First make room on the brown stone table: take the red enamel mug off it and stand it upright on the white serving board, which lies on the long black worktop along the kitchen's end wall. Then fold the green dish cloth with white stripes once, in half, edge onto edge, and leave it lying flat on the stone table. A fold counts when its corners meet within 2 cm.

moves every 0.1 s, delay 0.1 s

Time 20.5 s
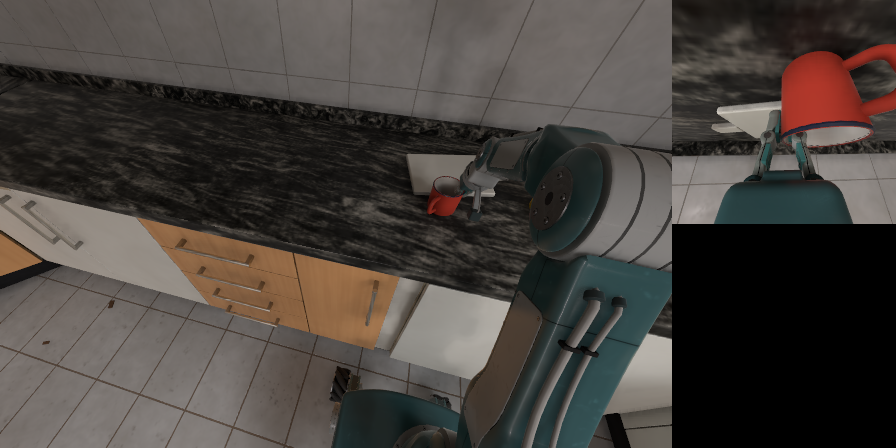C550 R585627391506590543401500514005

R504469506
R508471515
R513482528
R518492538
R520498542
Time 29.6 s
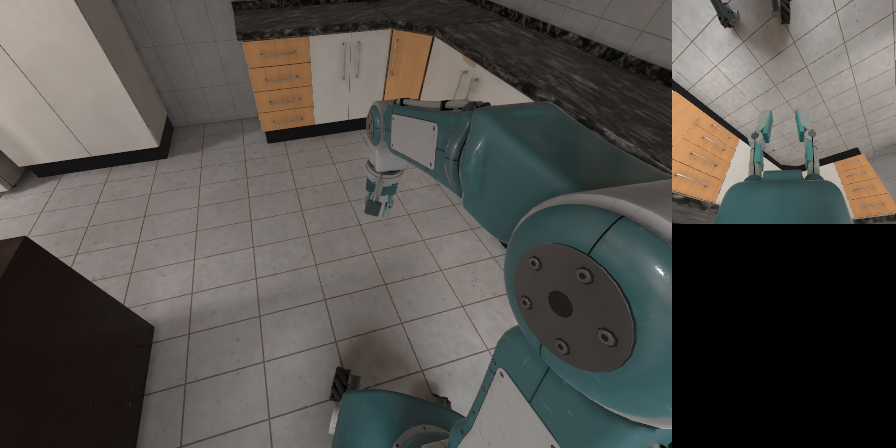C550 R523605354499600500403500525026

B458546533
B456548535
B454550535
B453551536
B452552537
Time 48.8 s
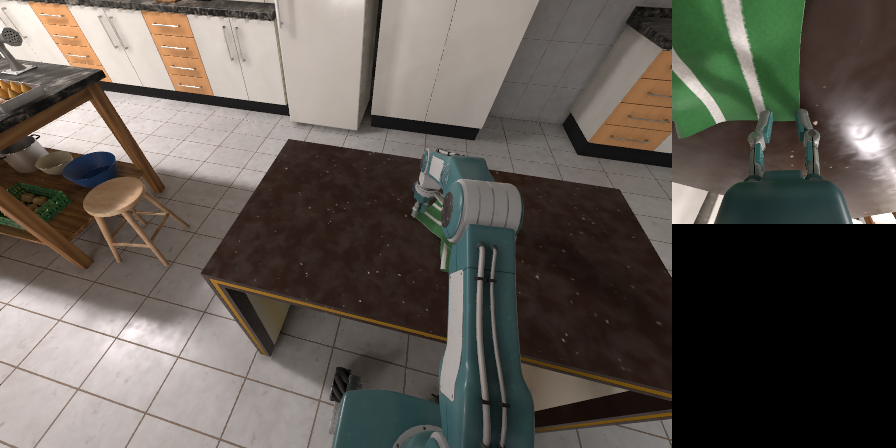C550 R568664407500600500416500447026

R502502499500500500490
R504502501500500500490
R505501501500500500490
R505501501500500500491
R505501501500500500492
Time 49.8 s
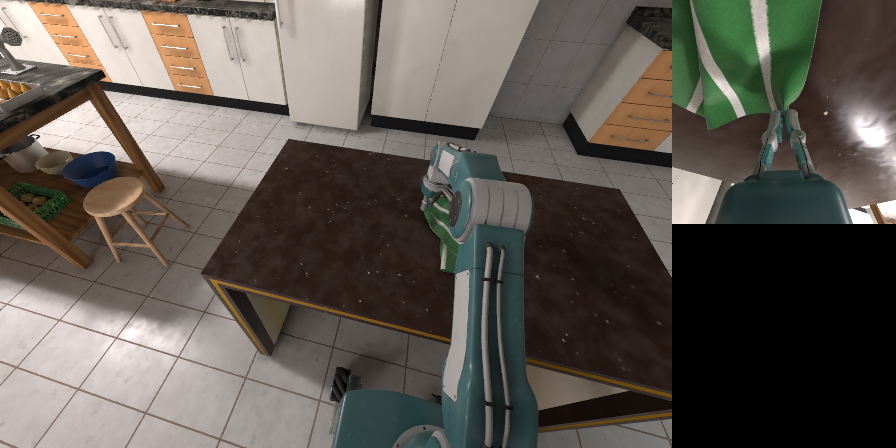C550 R574657408498600503412500452003

R522467502505510502500
R526471504505511502500
R530476507505511502500
R533479509506512502500
R534485509506513502500
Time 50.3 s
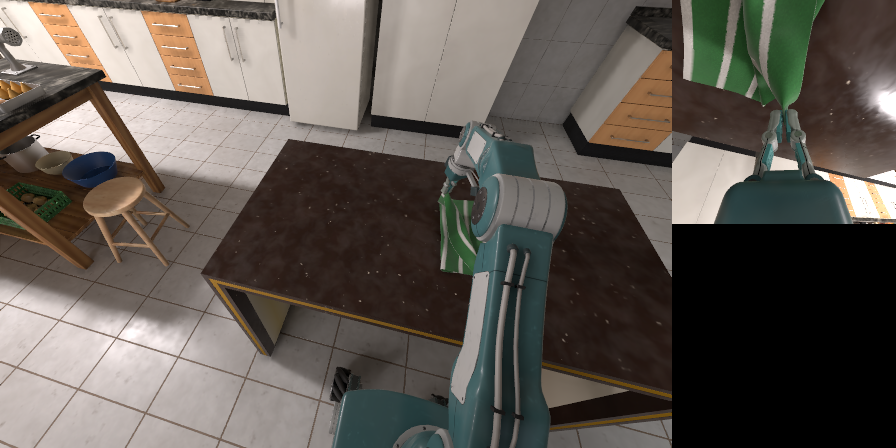C550 R587642412496599513404500471003

R536490508507514501500
R537497507508515501500
R536504506509516501500
R535513504509516500500
R531519503509516500500
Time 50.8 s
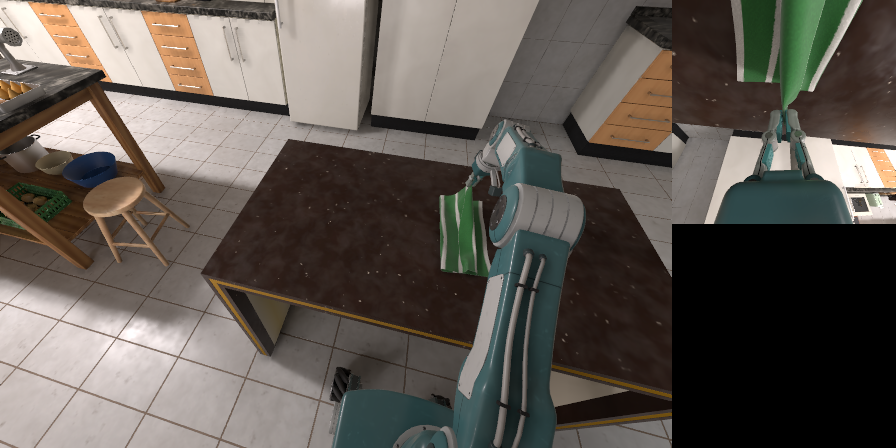C550 R607641416500596528400500499003

R527525504508515500500
R523528506507513499500
R518528506505510498500
R513526506504507499500
R508522505503504499500
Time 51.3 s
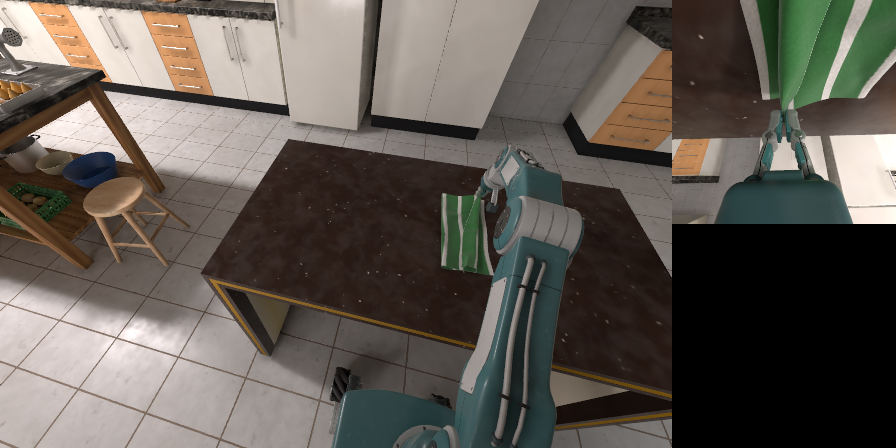C550 R619655419508592537402500522003

R505518502501502499500
R502509500
hold
R499498499501500500500
hold
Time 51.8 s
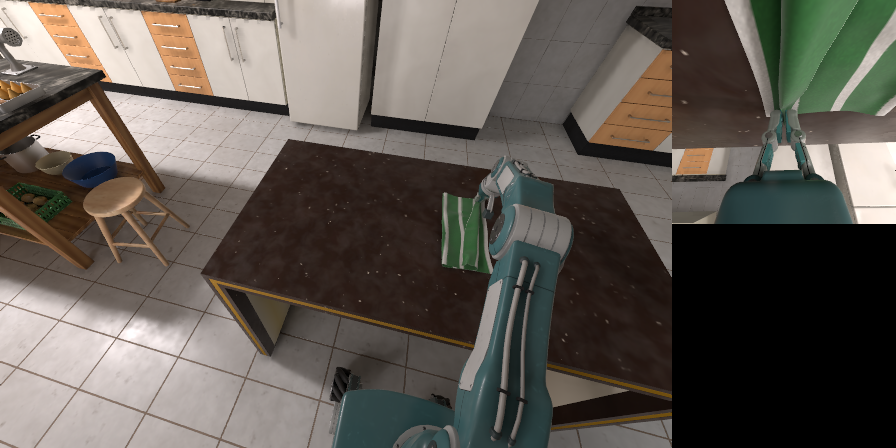C550 R622663421510591539403500526003

hold
hold
hold
R499499500
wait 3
R499498499500500500515
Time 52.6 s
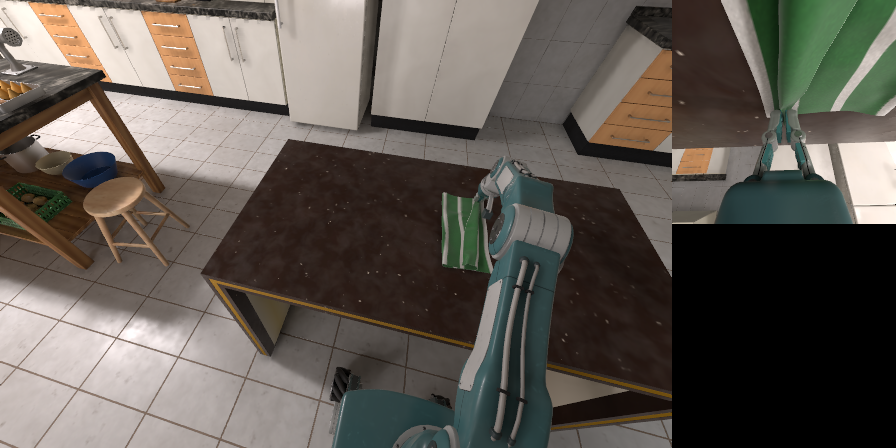C550 R622663421510591540403500526003

hold
hold
hold
hold
hold
R500491499
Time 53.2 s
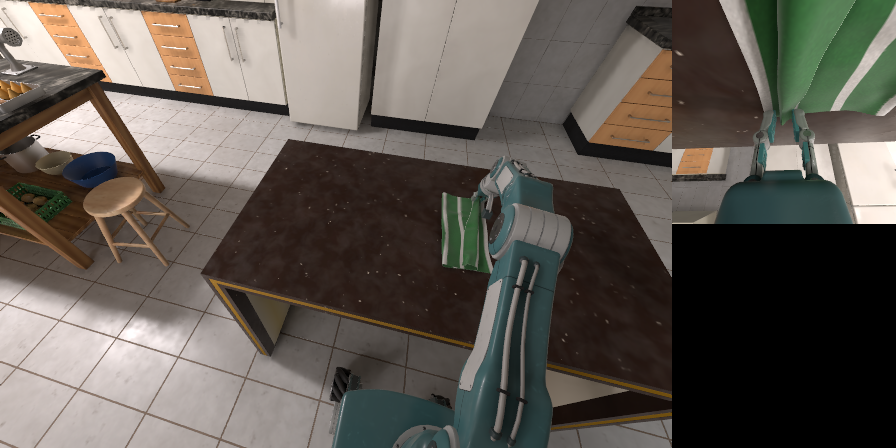C550 R621663421510591539403500526018

R500478499
R494470491498500501500
R483470478494500502500
R471477466490500502500
R462488456487500503500
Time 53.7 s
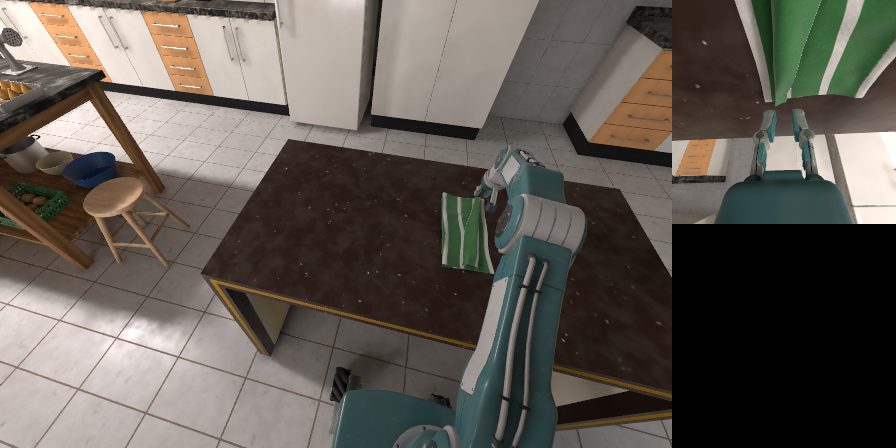C550 R618653417509593536403499526018

R458496451485500504500
R456497449484500504500
R458500451485500504500
R461505454486500504500
R471513464489500503500
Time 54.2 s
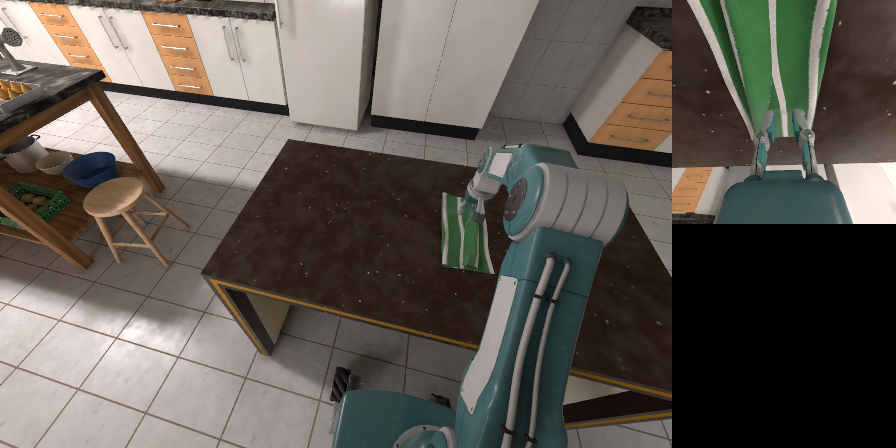C550 R596650391503599511403500526018

R484523479494500502500
R499526489
R512520492499500501500
R520510492
R524503492
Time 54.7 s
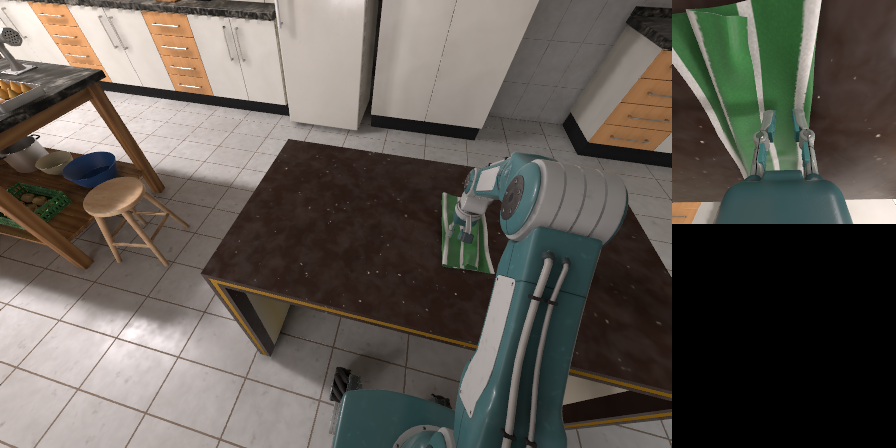C550 R589660380500600500403500526018

R525499492
R526498492
R525499492
R525499492
R525499492
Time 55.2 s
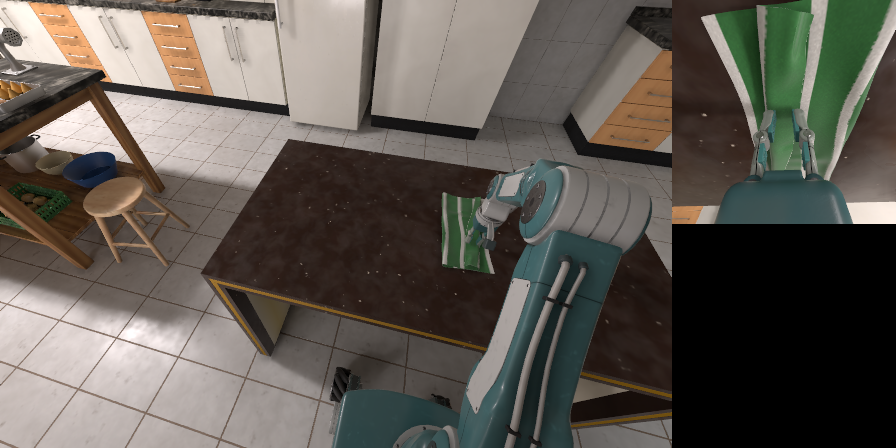C550 R604662376500600500403499526018

R525499493
R525498493
R526496493
R523488497
R518474505
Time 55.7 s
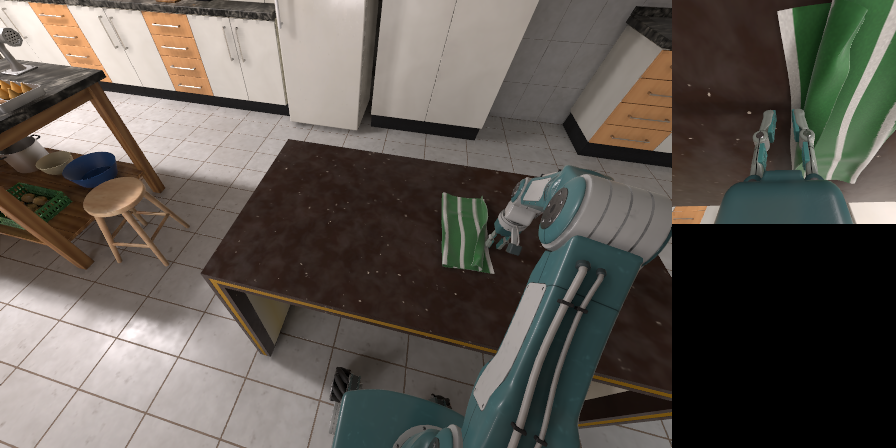C550 R616662373499600500403499526018

R509468520503500498500
R501474538508500497500
R493485552512500497500
R488494560515500496500
R486499561516500495500
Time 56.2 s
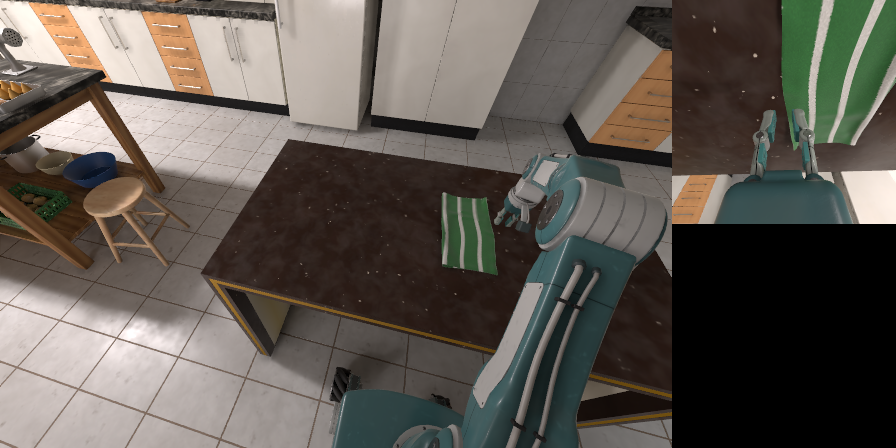C550 R622650388503599511403500526018

R486500559516501495500
R488500552515500496500
R490500541512500497500
R494499526508500498500
R497499511
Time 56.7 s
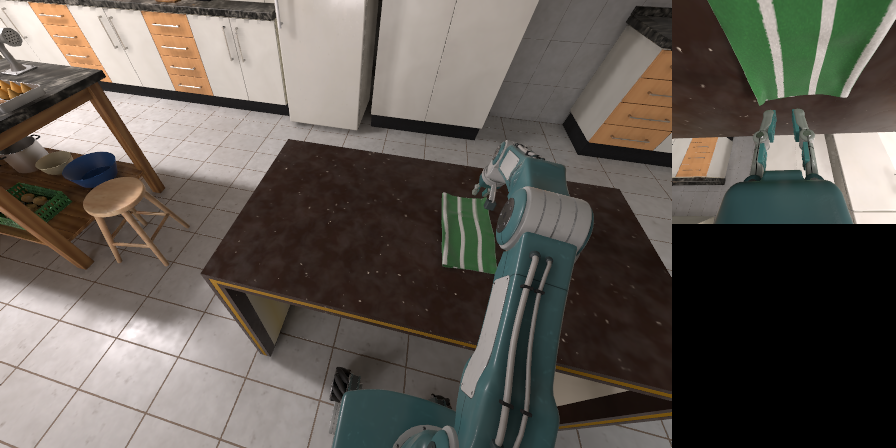C550 R615650418510593536404501526018

R500499501502500500500
R500498499
hold
hold
R504511501502500500489
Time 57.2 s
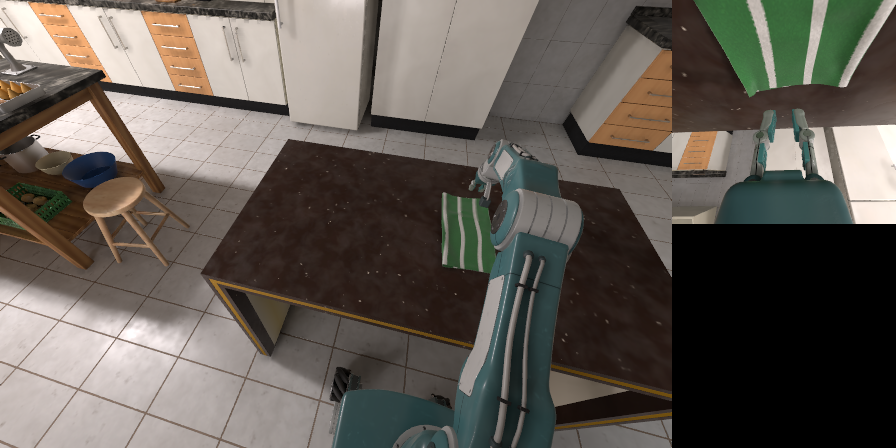C550 R615650421511591539404500526018

R509522503503500499500
R513525503504500499500
R516519501505500499500
R519512497504500499500
R520505494504500499500
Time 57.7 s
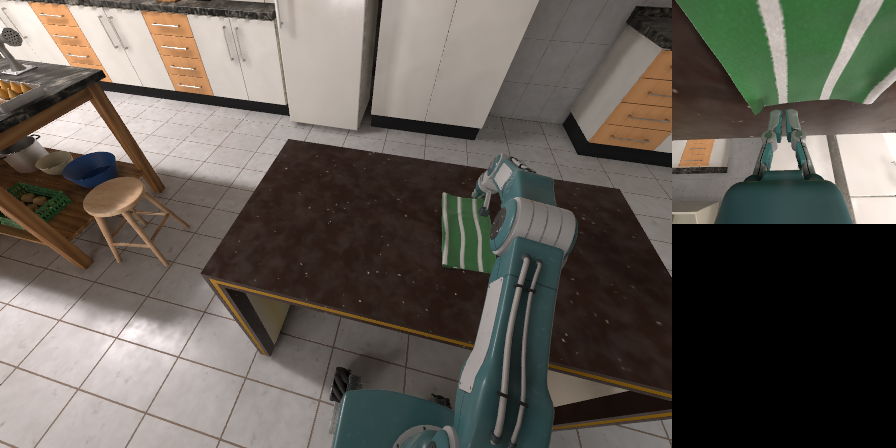C550 R619659422512589543403500526004

R516503494503500499500
R511504496502500499500
R506503497
hold
R499499499
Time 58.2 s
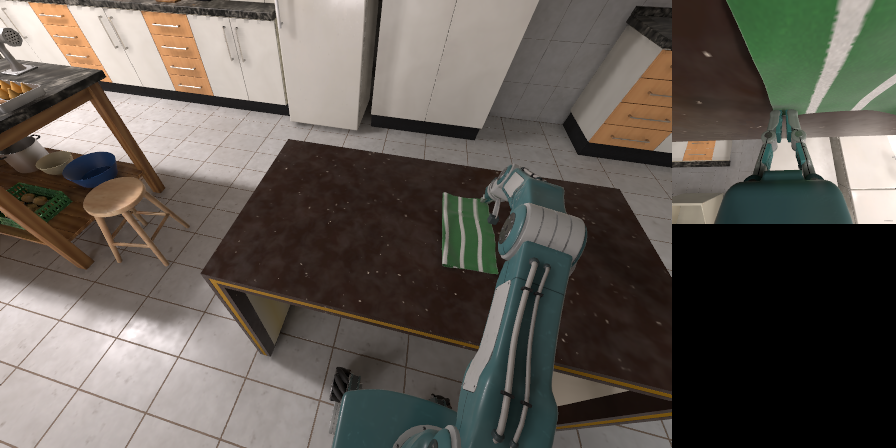C550 R627664420513587548403500526004

hold
R499497499500500500531
R499486499
R500472498
R501462491499500501500
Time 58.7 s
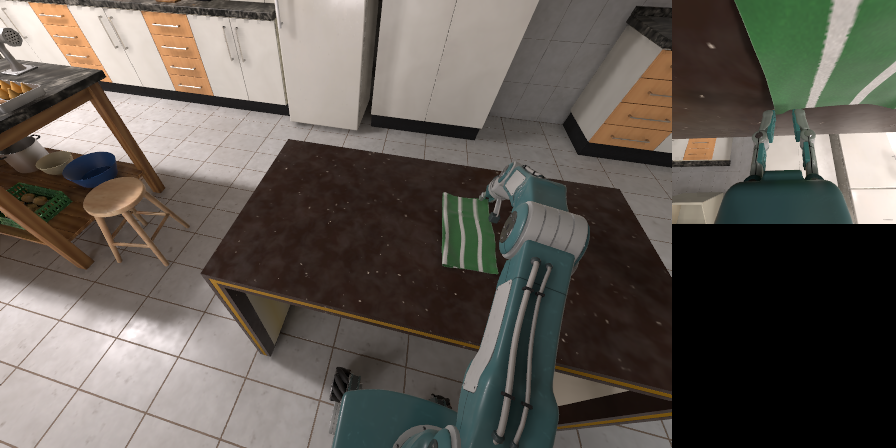C550 R627662420513587548403500526019

R503459480496500501500
R505464463493500502500
R507473447490500503500
R508476440488500503500
R508477439488500503500
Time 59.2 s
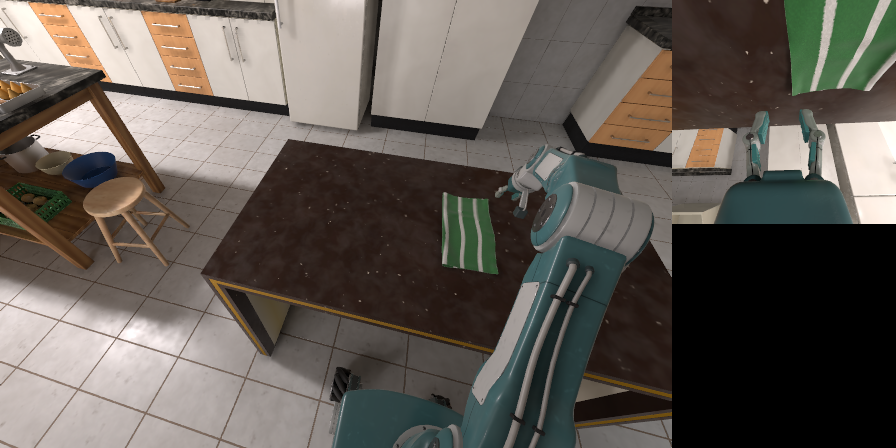C550 R630642402510592538404500526035

R508478438488500503500
R508478437487500503500
R508478439487500504500
R508478439488500504500
R508479441488500503500
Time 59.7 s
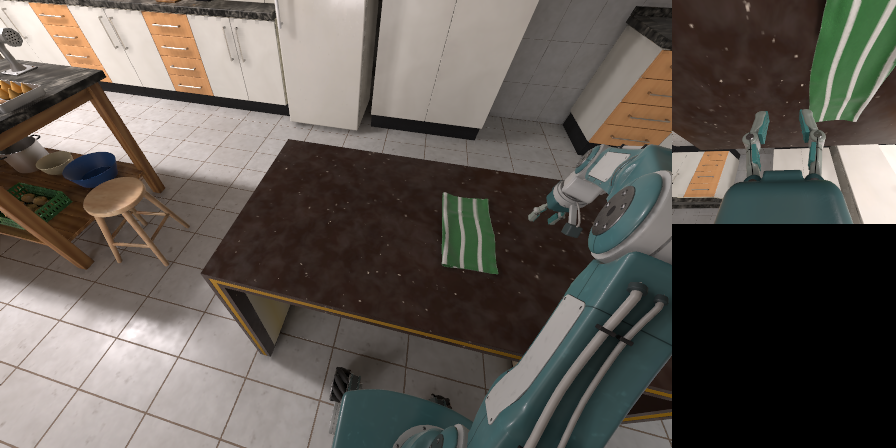C550 R634631368504599517404500526035

R507480445489500503500
R505483455491500503500
R504487466493500502500
R502493482
R501497494498500500500
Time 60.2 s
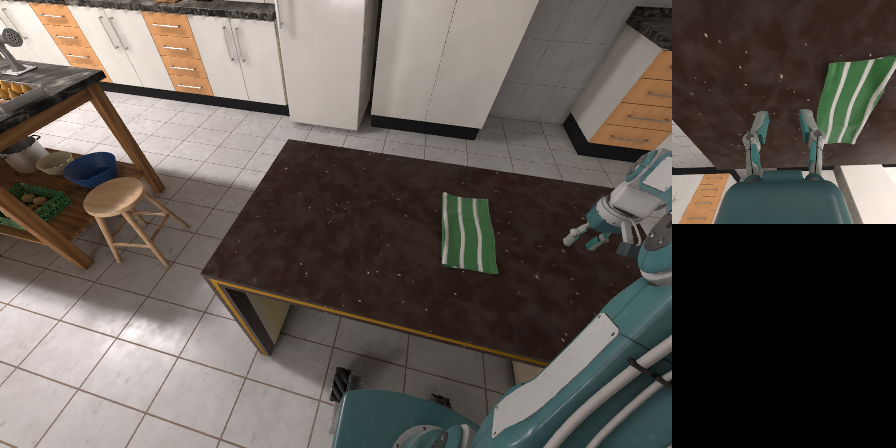C550 R637622345500600501404499526035

hold
hold
R499499499500500500535
hold
hold
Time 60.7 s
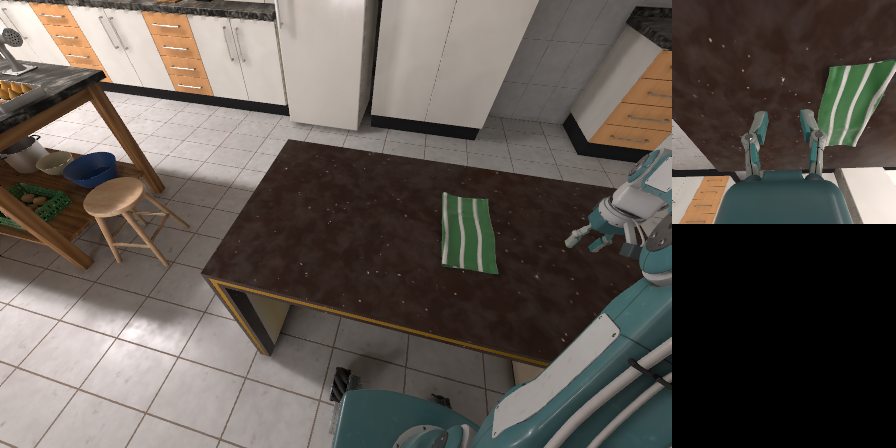C550 R637622344500600500404500526041

hold
hold
hold
hold
hold
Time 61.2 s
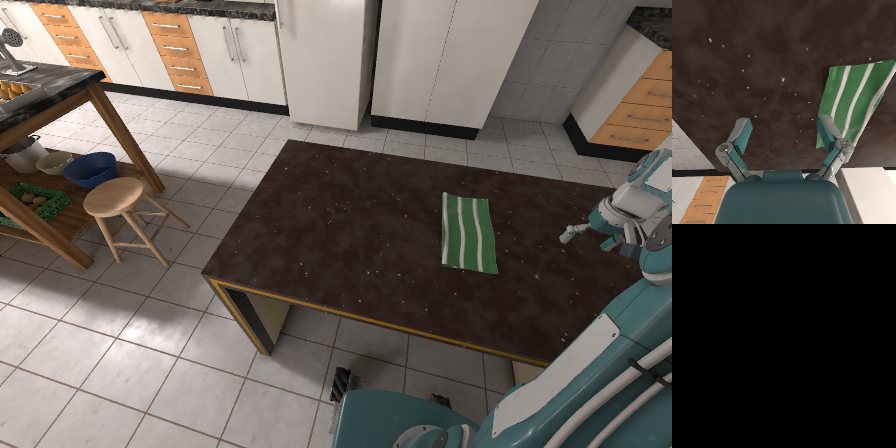C550 R637622344500600500404500526070

hold
hold
hold
hold
hold
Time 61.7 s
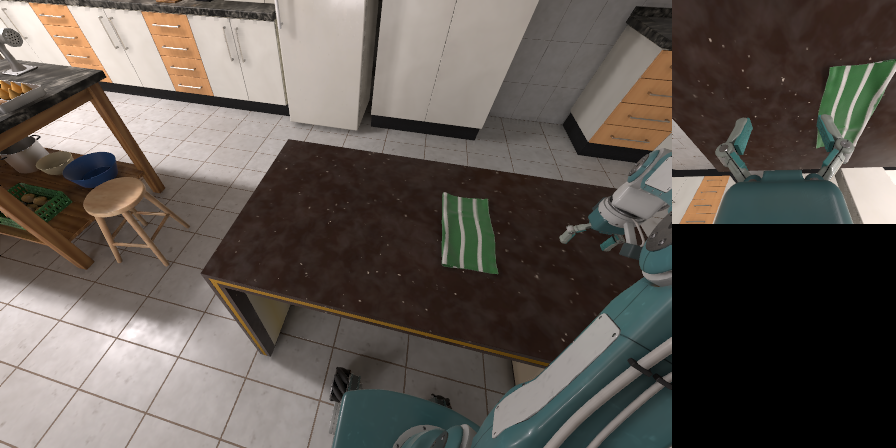C550 R637622344500600500404500526070

done
